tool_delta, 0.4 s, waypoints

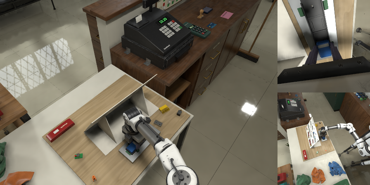R -26 944 476, 2 100 -8, 74 -7 -66, 38. Base. Camera 1004, 0 75 66, 100 0 0

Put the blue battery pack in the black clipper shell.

R499501502501499500510 B500500500
